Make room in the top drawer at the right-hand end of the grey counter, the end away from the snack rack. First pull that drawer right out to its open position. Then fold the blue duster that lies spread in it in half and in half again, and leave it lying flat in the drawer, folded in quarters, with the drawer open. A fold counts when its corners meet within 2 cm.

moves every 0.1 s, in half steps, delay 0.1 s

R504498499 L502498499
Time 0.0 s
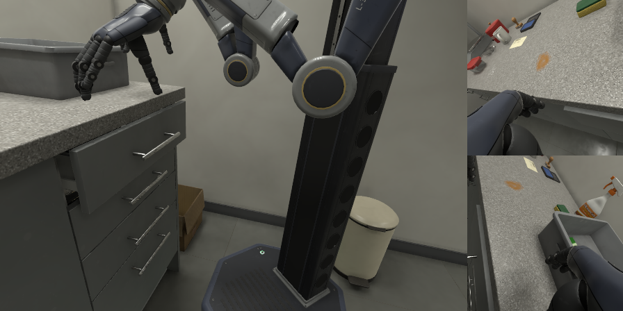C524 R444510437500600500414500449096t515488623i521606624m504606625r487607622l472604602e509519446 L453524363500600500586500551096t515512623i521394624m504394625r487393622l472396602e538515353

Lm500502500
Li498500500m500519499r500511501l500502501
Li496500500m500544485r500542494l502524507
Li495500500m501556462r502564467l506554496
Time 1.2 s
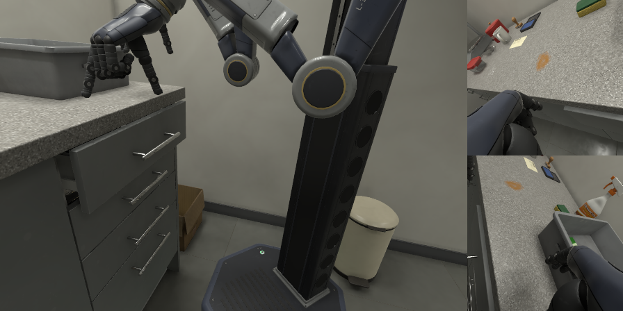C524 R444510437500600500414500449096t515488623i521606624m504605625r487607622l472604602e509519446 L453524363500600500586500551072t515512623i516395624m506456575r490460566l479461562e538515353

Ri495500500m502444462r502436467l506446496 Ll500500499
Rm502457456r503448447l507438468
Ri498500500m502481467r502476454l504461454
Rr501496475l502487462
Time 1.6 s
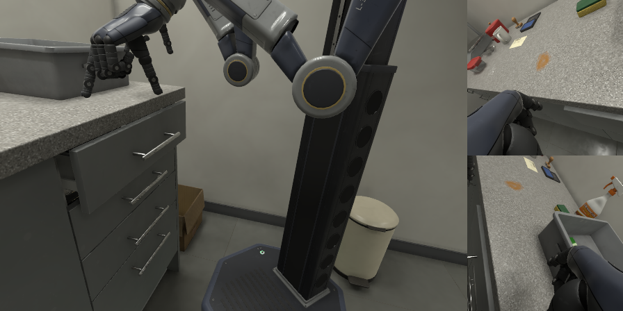C524 R444510437500600500414500449071t515488623i516604624m506544582r490540575l478538578e509519446 L453524363500600500586500551072t515512623i516395624m506456574r490460566l478461560e538515353

Rm500499493r500500493l500501484
Rt500501500i499499500m500500496r500500496l501500495 Lt500499500i500501500
Rt500509501i499491501r500500498l501500497 L506502506501504504500t500491501i499509501
R503500501t500512501i500489501 L512508515501510508500t500489501i499511501
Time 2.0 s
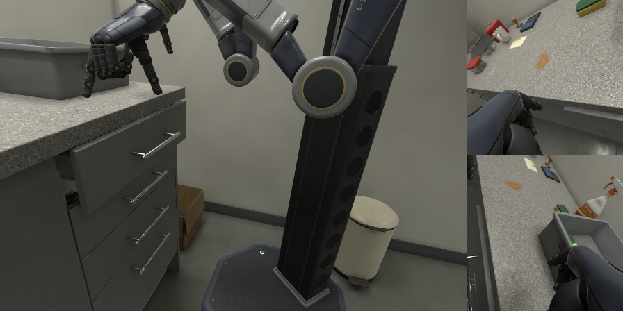C524 R444510437500600500414500449070t515489623i515604624m506544575r490540567l479539561e509519446 L453524363500600500586500551070t515511623i516396624m506456574r490460566l478461560e538515353

Rt500515501i500485501l500500499 L518516526503516514500t500485501i500516501
Rt500513500i500487500 L523522536504522518500t500487500i500514500
Rt500513500i500487500e497500492 L525524542503526520500t500487500i500513500
Rt500514500i500488500 L528526543504528522500t500487500i500512500
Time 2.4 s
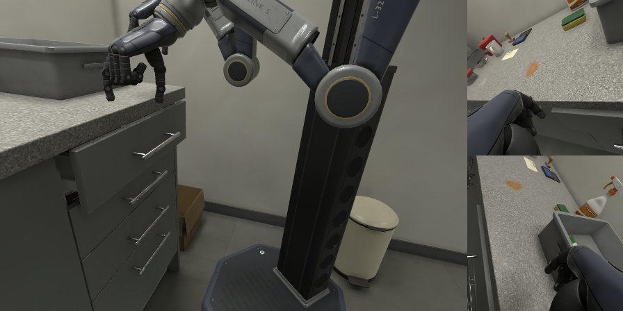C524 R444510437500600500414500449042t515507624i515585625m506544575r490540566l479539560e509519445 L457529371487599503593511536042t515493624i515416625m506456574r490460566l478461560e551519350

Rt500513500i500488500 L528526543506528523500t500487500i500513500
Rt500505500i500495500m500500499 L526526544506528523500t500489500i500505500
Rt501517497i502482497m500500497r500501498l500500498 L527528546504528522500i500505500
Rt500501500i500497500m500499500r500501500l501500500 L527528546504528522500t500499500
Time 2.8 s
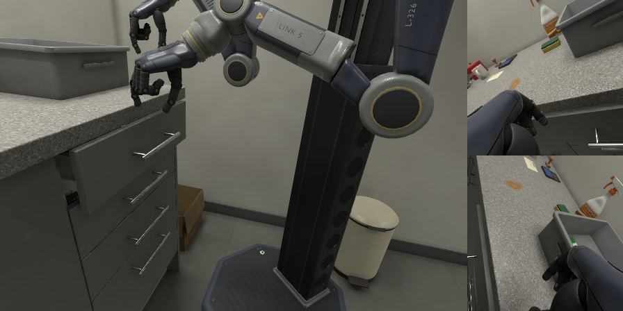C524 R444510437500600500414500449023t515520624i516573625m506544574r490540566l478539559e509519445 L462535381472596511595526516023t515479624i515426625m506456574r490460566l478461560e567519345

Rt500501500m500500501 L526528544506528523500t500502500i500501500
Rr500500501l500500501 L525528542506526523500t501491498i501510498m500500499r500499499l500500498
L525528542504526522500t500498500i500501500m499500500r500499500l500500499
L526528544504528522500t500490498i501509498m500500499r500500499l501500499
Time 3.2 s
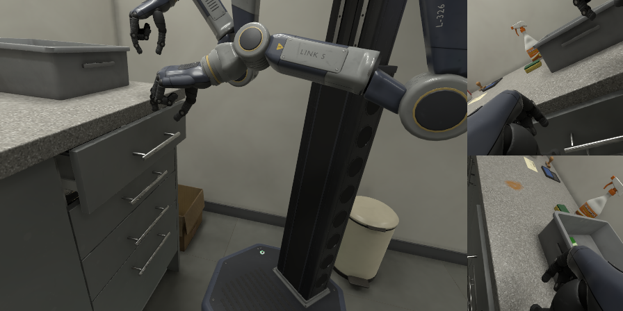C524 R444510437500600500414500449022t515521624i515572625m506544574r490541566l478539560e509519445 L467541391460589521591541498015t516475623i516432624m506457574r490460565l478461559e579517341

L524528544504528524500t499503501i499496501m500500501r500500501l501500501
L522530543506528523500
L509540537504524518500
L487550528502514512500
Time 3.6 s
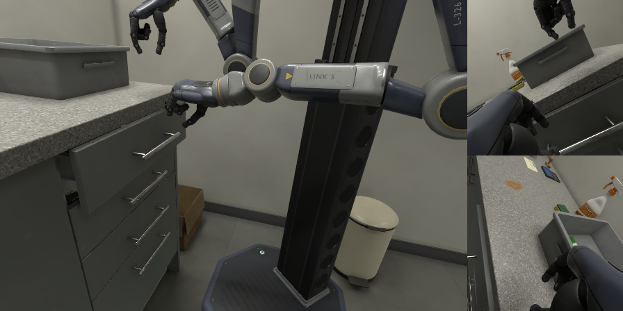C524 R444510437500600500414500449022t515521624i515572625m506544574r490541566l478539560e509519445 L470547400452582531582554483018t515477624i515429625m506457575r490460566l479461560e583516340

L473550520502508506500
L474542511
L483524506
L494508500
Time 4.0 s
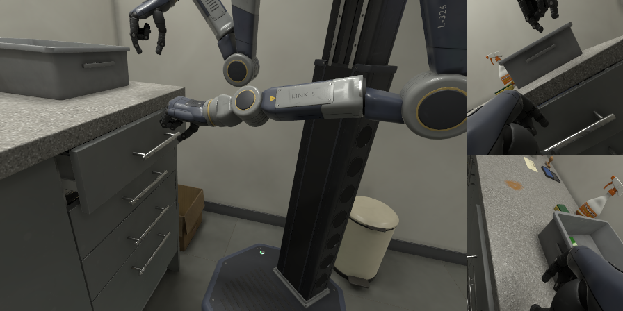C524 R443510437500600500414500449022t515521624i515572625m506544574r490541566l478539560e509519445 L465557404451580534579557479020t515478624i515429625m506457575r490460566l479461560e578518344

hold
hold
hold
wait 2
R503498501 L504498501
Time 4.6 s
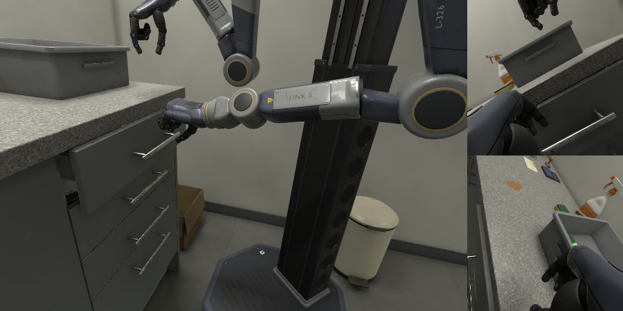C524 R444510437500600500414500449022t515521624i515572625m506544574r490541566l478539560e509519445 L465557404451580534579557479020t515478624i515429625m506457575r490460566l479461560e577518344

hold
R504498501
hold
hold
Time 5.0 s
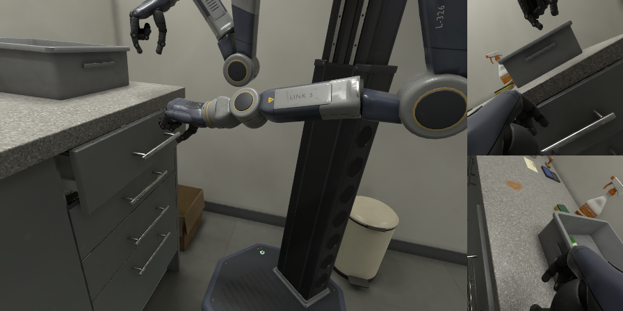C524 R444510437500600500414500449022t515521624i515572625m506544574r490541566l478539560e509519445 L465557404451580534579557479020t515478624i515429625m506457575r490460566l479461560e578518344

R502498499 L497508503
L490518508
L488522508
L489520510
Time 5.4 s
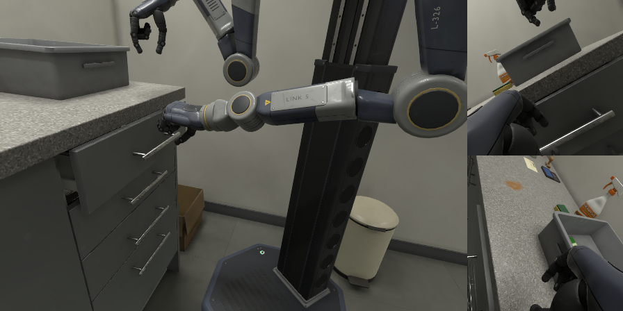C524 R444509437500600500414500449022t515521624i515572625m506544574r490541566l478539560e509519445 L463560405451580534579557479020t515478624i515429625m506457575r490460566l479461560e576518348

L489522510
L488522508
L487522511
L485524512
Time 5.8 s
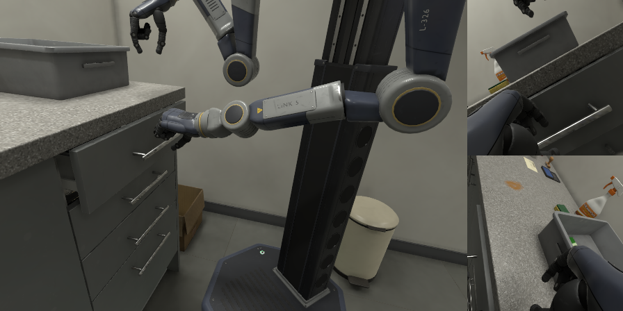C524 R444509437500600500414500449022t515521624i515572625m506544574r490541566l478539560e509519445 L460565408451580534579557479020t515478624i515429625m506457575r490460566l479461560e574518353

L484524510
L486520509
L490514508
L497506503
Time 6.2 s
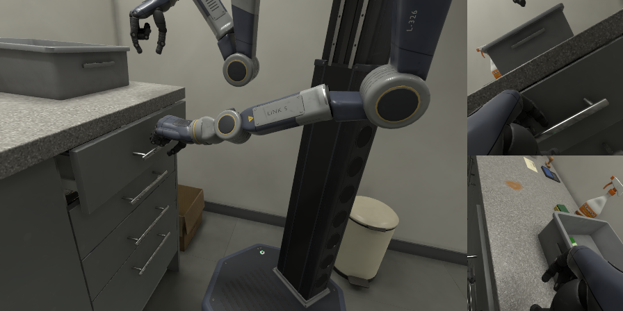C524 R444509437500600500414500449022t515521624i515572625m506544574r490541566l478539560e509519445 L457570410451580534579557479020t515478624i515429625m506457575r490460566l479461560e570518358

hold
L502498499
hold
hold
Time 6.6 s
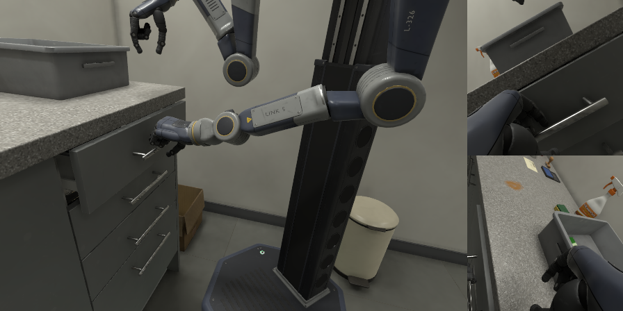C524 R444509437500600500414500449022t515521624i515572625m506544574r490541566l478539560e509519445 L457570410451580534579557479020t515478624i515429625m506457575r490460566l479461560e569518360

Lt500494500i500505500
hold
Li500505500
Lt500495500i500505500
Lt500496500i500505500
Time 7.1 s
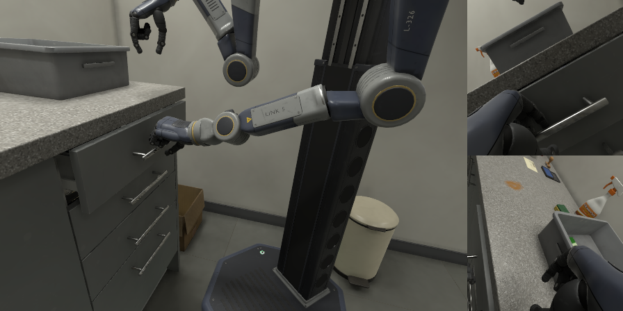C524 R444509437500600500414500449022t515521624i515572625m506544574r490541566l478539560e509519445 L457570410451580534579557479012t515472624i515433625m506457575r490460566l479461560e569518360

Lt500496500i500505500
Lt500496500i500505500
Lt500496500i501505500
Lt500496500i501506500
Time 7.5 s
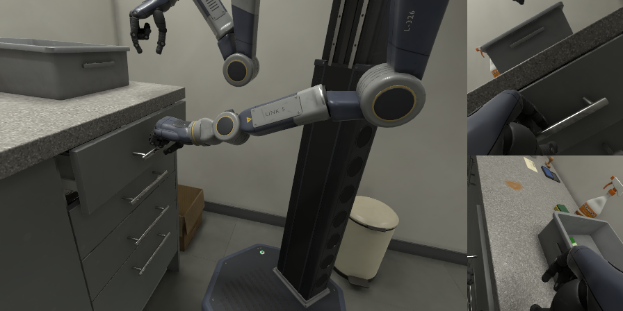C524 R444509437500600500414500449022t515521624i515572625m506544574r490541566l478539560e509519445 L457570410451580534579557479004t515467624i515439626m506457575r490460566l479461560e569518360

Lt500495500i501506500
Lt500495500i500501500
Lt500495500
L508500499t500495500
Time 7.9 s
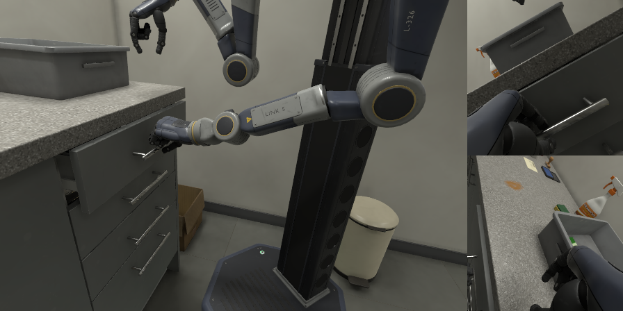C524 R444509437500600500414500449022t515521624i515572625m506544574r490541566l478539560e509519445 L456570410451580534579557479000t515462625i516442626m506457575r490460566l479461560e569518360

L520500495t500496499i501507498m500500499
L532498493501500502500t502482492i504524491m500500497r500500498l500500498
L543498491t504470483i508540480r500500497l500500497e542494504
L553498488t505466478i509544473m500500497l501500497
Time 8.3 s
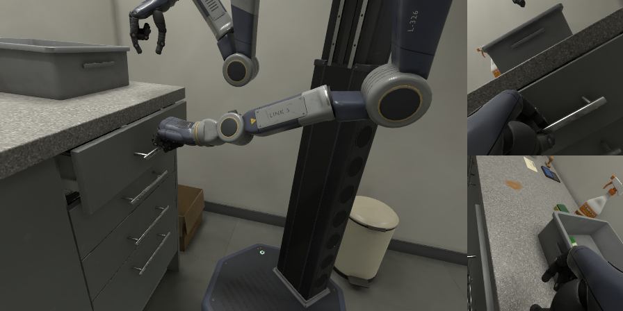C524 R443510437501600500414500449022t515521624i515572625m506544574r490541566l478539560e509519445 L460570409451580534579558480000t515457623i516441626m506456573r490460565l479461559e575517360

L561498487t506465478i509541475m500500497r500500497l501500497
L574496482m500500497r500500497
L590496479i508538477m500500497l500500497
L599496475500500500500m500500497r500500497
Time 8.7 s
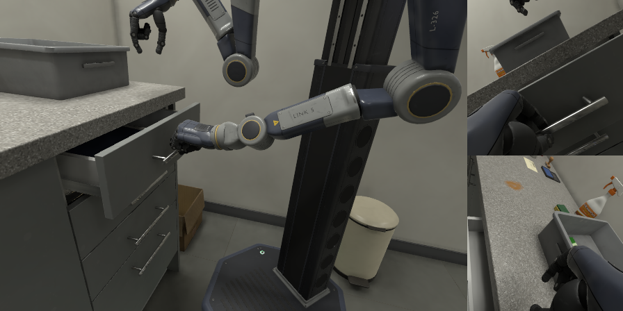C524 R444510437500600500414500449022t515521624i515572625m506544574r490541566l478539560e509519446 L474571406451580534579558480000t516456623i516444625m506456569r490460562l479461556e589513361

L603496474
L603496474m500500497r500499497l500499498
L601496475e572446519
L601496475m500500497r500499498l500499498
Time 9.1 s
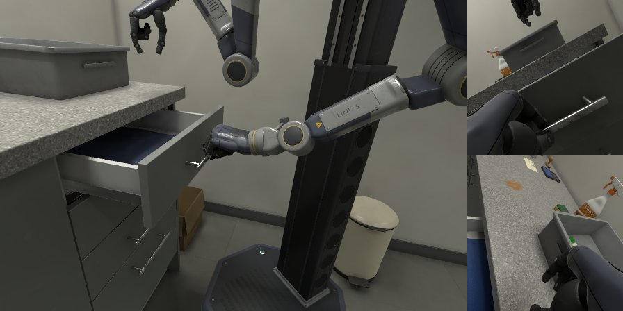C524 R444509437500600500414500449022t515521624i515572625m506544574r490541566l478539560e509519446 L496571400451580534579557480000t516456623i516444625m506456566r490459559l479460553e606503364

L601496475
L601496475m500499498r499499498l500499499
L601498475
L601498475
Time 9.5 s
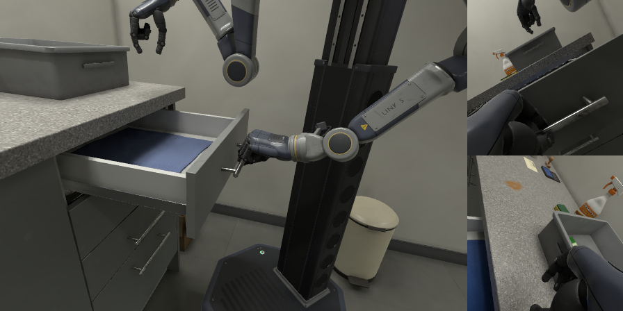C524 R444510437500600500414500449022t515521624i515572625m506544574r490541566l478539560e509519446 L515571395451580534579557480000t516456623i516444625m507456564r490459557l478460552e616494366

L601498475m500500499r500498499l500499500
L599498475e532452506
Re499500490 L593498476e525458504
L580498480
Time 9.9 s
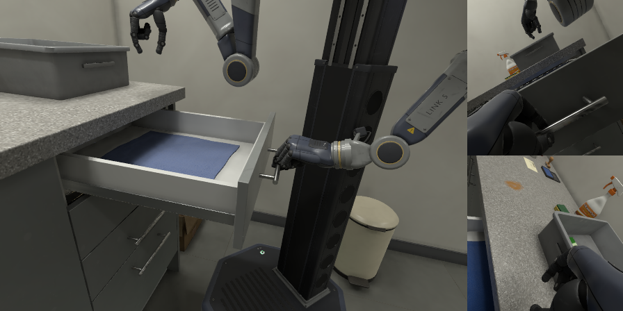C524 R444509437500600500414500449022t515521624i515572625m506544574r490541566l478539560e508519445 L539571389451580534579558480000t516456623i516444625m507455563r490457556l478458551e625481367

L564498484
L545498488
L529498492
hold
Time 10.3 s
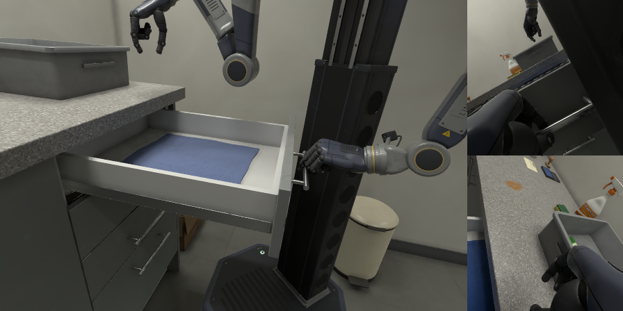C524 R444509437500600500414500449022t515521624i515572625m506544574r490541566l478539560e508519444 L550571386451580534579558480000t516456623i516444625m507455563r490457556l478458551e627478366

L506498498
hold
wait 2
L506498498
L512498498
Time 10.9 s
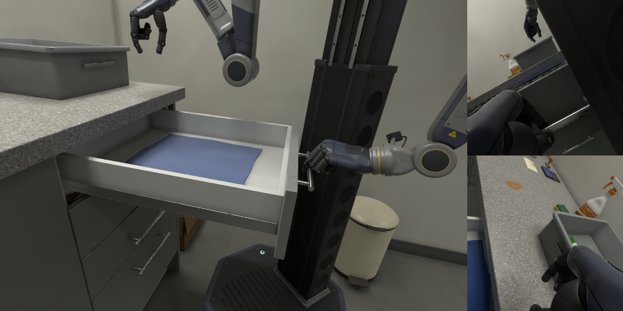C524 R444509437500600500414500449022t515521624i515572625m506544574r490541566l478539560e508519444 L552571386451580534579558480000t516456623i516444625m507455563r490457556l478458551e627477366

L516498497
L516498497
L514498497
L514498497
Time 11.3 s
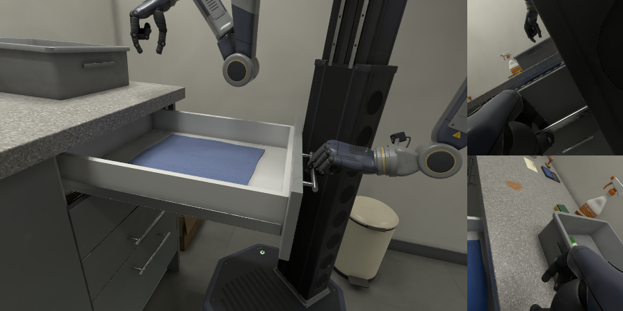C524 R444509437500600500414500449022t515521624i515572625m506544574r490541566l478539560e508519444 L554571385451580534579558480000t516456623i516444625m507455563r490457556l478458551e627477366

L516498497
L516498497
L518498496
L523496494
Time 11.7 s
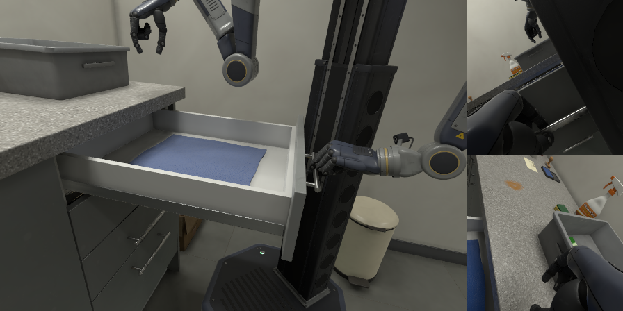C524 R444509437500600500414500449022t515521624i515572625m506544574r490541566l478539560e508519444 L556571385450580534579558480000t516455622i516442626m507455563r490457556l478458551e628476366

L502498499500500500500t505467480i509542475
hold
hold
hold
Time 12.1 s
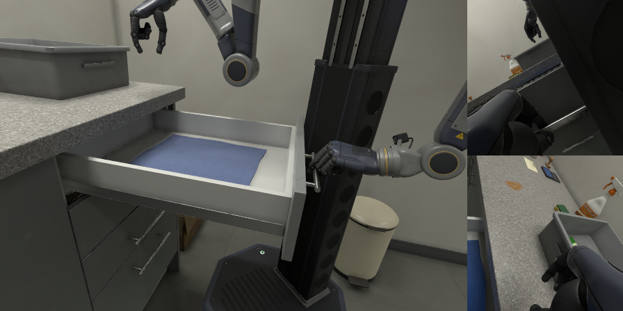C524 R444509437500600500414500449022t515521624i515572625m506544574r490541566l478539560e508519444 L555571385450580534579558480000t516455622i516443626m507455563r490457556l478458551e628477366

hold
hold
E505500
E527499
E559497
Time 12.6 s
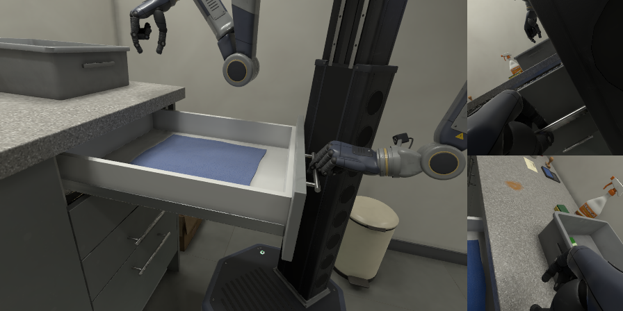C524 R444509437500600500414500449022t515521624i515572625m506544574r490541566l478539560e508519444 L555571385450580534579558480000t516455622i516443626m507455563r490457556l478458551e628477366

E591496
E610495
E611495
E593496
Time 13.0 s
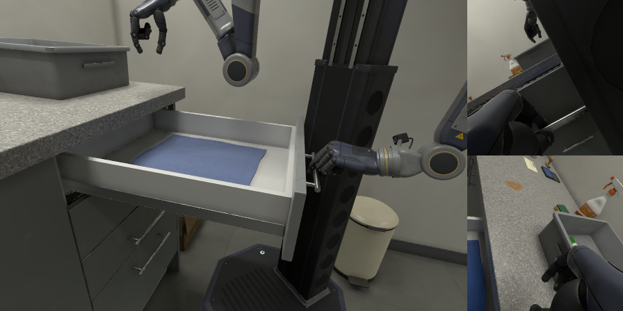C524 R444509437500600500414500449022t515521624i515572625m506544574r490541566l478539560e508519444 L555571385450580534579558480000t516455622i516443626m507455563r490457556l478458551e628477366

E560497
hold
L502496499
hold
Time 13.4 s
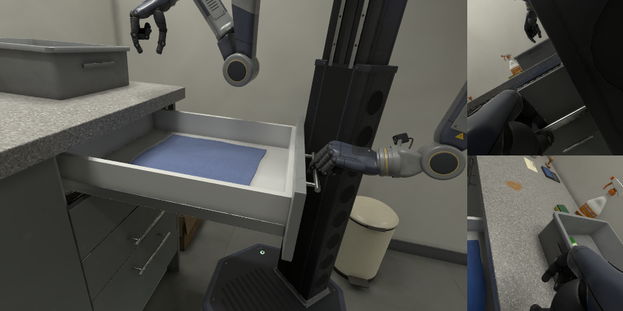C524 R444509437500600500414500449022t515521624i515572625m506544574r490541566l478539560e508519444 L555571385450580534579558480000t516455622i516443626m507455563r490457556l478458551e628477366

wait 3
L500500500
hold
Li509540476
hold
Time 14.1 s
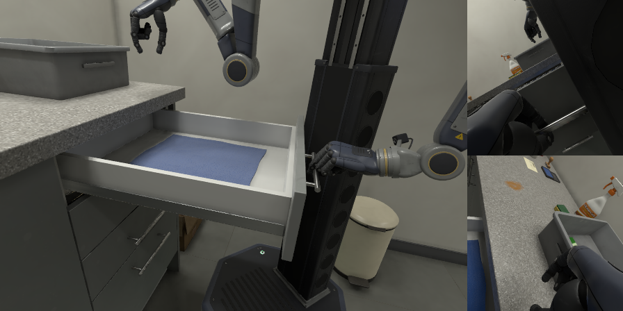C524 R444509437500600500414500449022t515521624i515572625m506544574r490541566l478539560e508519444 L555571385450580534579558480000t516454622i516444625m507455563r490457556l478458551e627477366

L500500500
hold
Lt505468480i509539476
Lt505469480i509538476
Lt505468479
L503496499t502484491i504520492
L505494497t500502500i500498501
L507492498t500503499i500496501
Lt500503499i500495500
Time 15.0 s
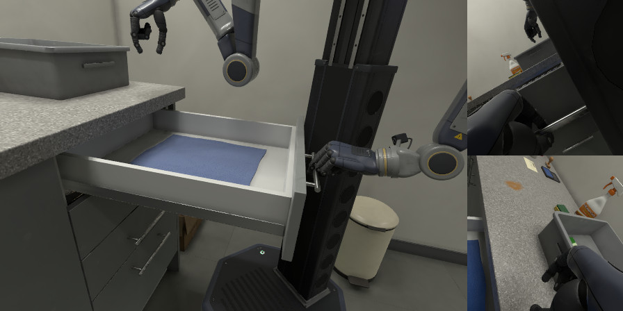C524 R444509437500600500414500449022t515521624i515572625m506544574r490541566l478539560e508519444 L555571385450580534579558480000t516457622i516443626m507455563r490457556l478458551e628476366

Lt500503500i499496500
Lt500509501i499493500m500500502r500501502l500501501
Lt500520502i499484499m500503504r500504504l500500503
Lt500518502i500488500m500501507r500501505l500501504
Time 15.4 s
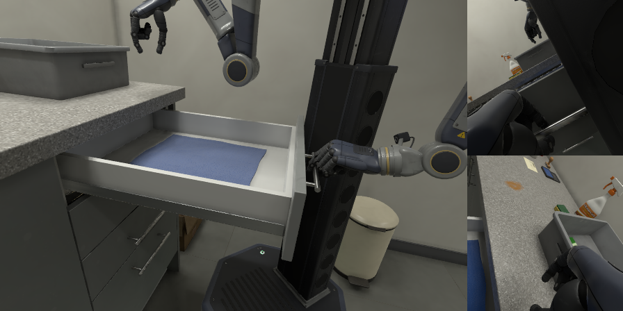C524 R444509437500600500414500449022t515521624i515572625m506544574r490541566l478539560e508519444 L556570385450580534579558480003t515464622i515435626m507455563r490457557l478459552e628476366

Li500493500m500500504r500503505l501503504
Lm500500506r500500506l501502505
L501496498i500501500m500500505
L506488496m500500505
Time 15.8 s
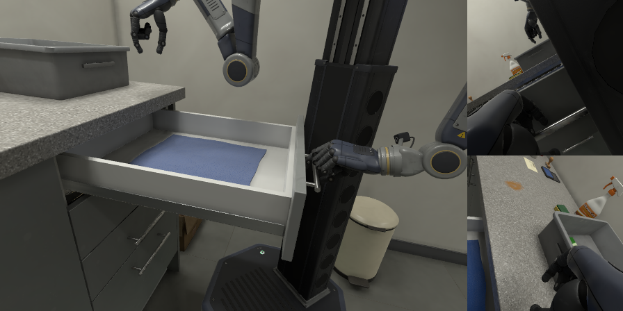C524 R444509437500600500414500449022t515521624i515572625m506544574r490541566l478539560e508519444 L556570385450580534579558480023t515479624i515425626m507457569r490460563l478461556e628476366

L511480493i500501499r500500502l500500502
L514474490
L510474489i500501499e503476522
L507478492i500501500e483486568
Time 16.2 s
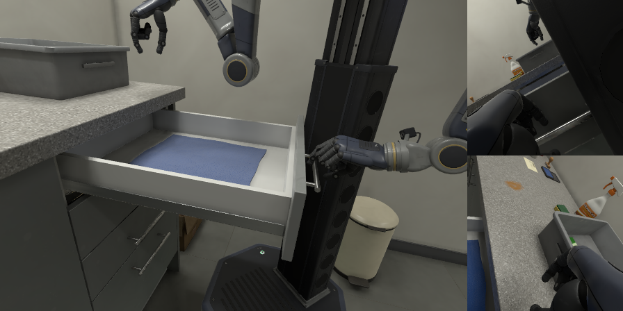C524 R444509437500600500414500449022t515521624i515572625m506544574r490541566l478539560e509519444 L558566383450580534579558479023t515479624i515427625m507457574r490460566l478461560e630471367

L508488496e475494574
L506496502e485500539
L502500501e497500509
hold
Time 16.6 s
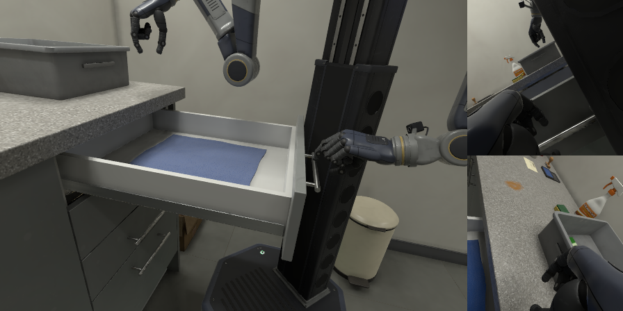C524 R444509438500600500414500449022t515521624i515572625m506544574r490541566l478539560e508519445 L559563382450580534579558480022t515479624i515427625m507457574r490460566l478461560e626470377

hold
hold
hold
L499502502
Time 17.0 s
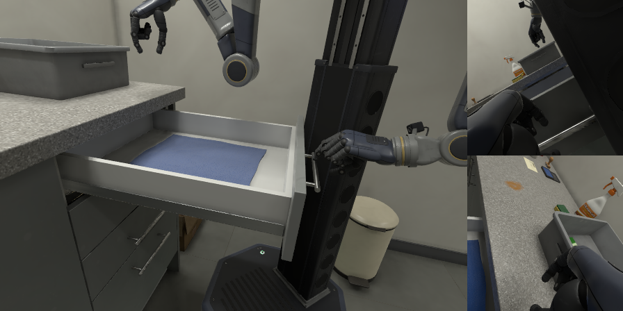C524 R444509437500600500414500449022t515521624i515572625m506544574r490541566l478539560e508519445 L559563382450580534579558480022t515479624i515427625m507457574r490460566l478461560e626470377

hold
hold
hold
R500496500e501494498 L499496497
R500484500e501484498 L500484500e500484500
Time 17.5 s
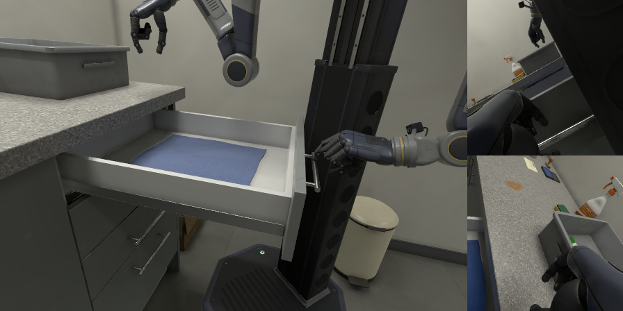C524 R444509437500600500414500449022t515521624i515572625m506544574r490541566l478539560e508519445 L559563382450580534579558480022t515479624i515427625m507457574r490460566l478461560e626470377

R500468500e500468500 L500468500e499468502
R500454500e496458505 L500456500e501456503
R500446500e491456514 L500448500e504448501
R500450500e492458512 L500450500e504450501
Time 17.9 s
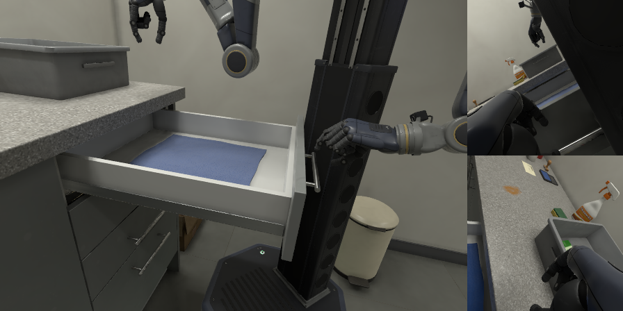C524 R444500437500600500414500449022t515521624i515572625m506544574r490541566l478539560e507511446 L559554382450580534579558480022t515479624i515427625m507457574r490460566l478461560e627461377

R500460500e500460500 L500458500e500458500
R501460498e503460499 L501460498e500460500
R501458498e500458500 L501460498e500458500
R500462500e504460495 L500462500e500460500
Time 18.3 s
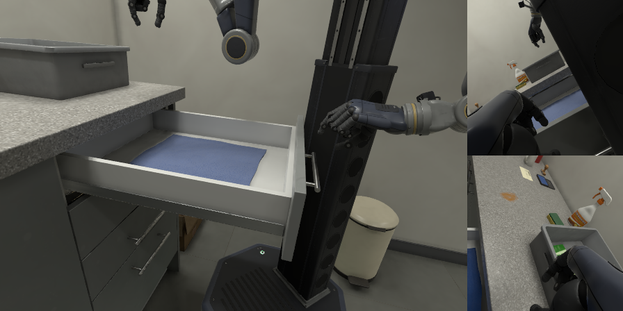C524 R444491437500600500414500449022t515521624i515572625m506544574r490541566l478539560e507504447 L559546382450580534579558480022t515479624i515427625m507457574r490460566l478461560e627454377

R500474500e513462481 L500472500e496470499
R500488500e512478483
hold
hold
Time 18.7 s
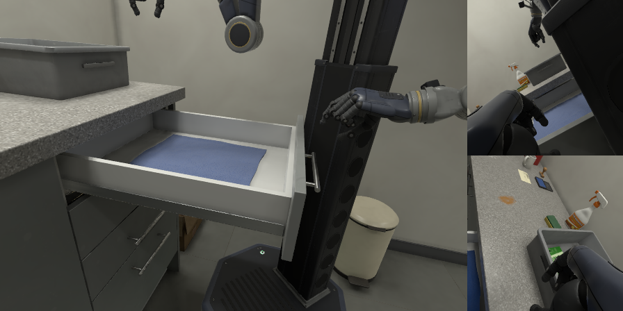C524 R444487437500600500414500449022t515521624i515572625m506544574r490541566l478539560e509496444 L559541382450580534579558480022t515479624i515427625m507457574r490460566l478461560e626448377

hold
hold
hold
R501500498
R499502496
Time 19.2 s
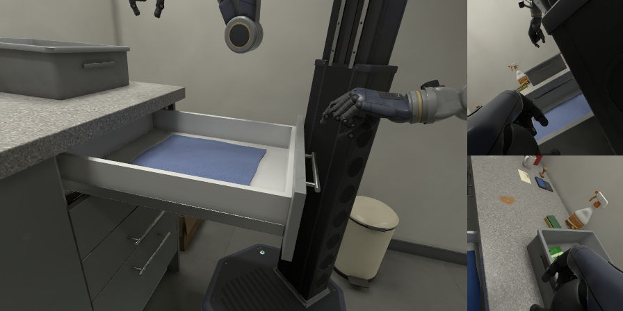C524 R444487437500600500414500449022t515521624i515572625m506544574r490541566l478539560e509497444 L559541382450580534579558480022t515479624i515427625m507457574r490460566l478461560e626448377

R498506493500498500500
R499510491502496501500
R499514489503496499500
R501518485503494499500
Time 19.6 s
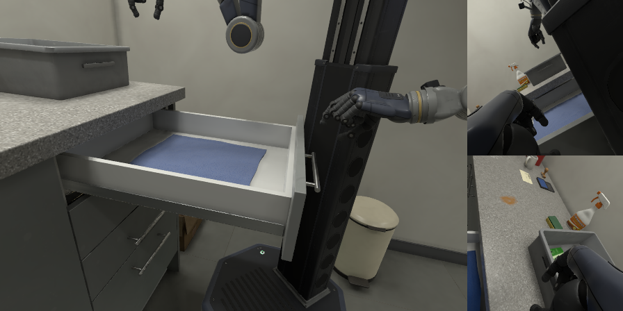C524 R444489436500600501415501447022t515521624i515572625m506544574r490541566l478539560e510497442 L559541382450580534579558480022t515479624i515427625m507457574r490460566l478461560e626448377

R501524484505494497500
R504530482508492496500
R508536482508490496500
R515542482510490495500e537496472
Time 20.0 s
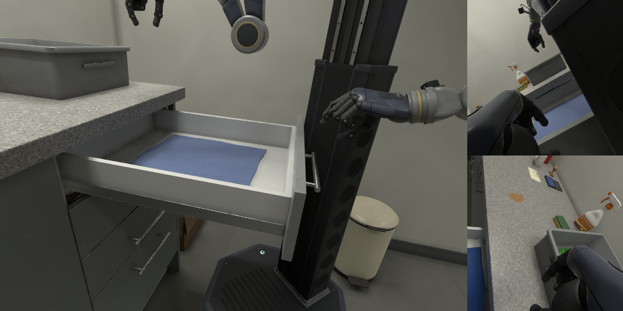C524 R444494433502600504418504444022t515521624i515572625m506544574r490541566l478539560e513497438 L559541382450580534579558480022t515479624i515427625m507457574r490460566l478461560e626448377

R522546484513488492500e542494481
R532558487518482489500e552490484
R539560492521480488500e557488488
R545560498523480487500e558486496
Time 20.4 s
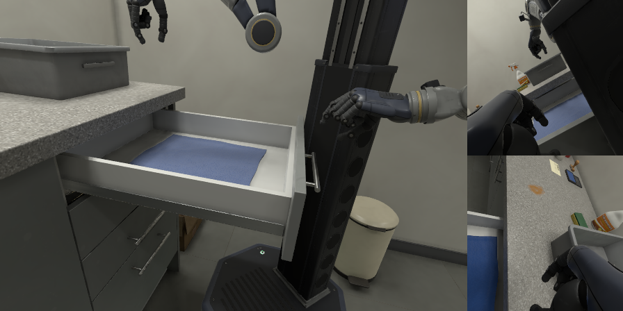C524 R450506430508598516425516435022t515521624i515572625m506544574r490541566l478539560e525495432 L559541382450580534579558480022t515479624i515427625m507457574r490460566l478461560e626448377

R550562508528476486500e562484504
R557562519530472487500e565480514
R557558524531466489500e569474526
R547554512523454501500e575466534
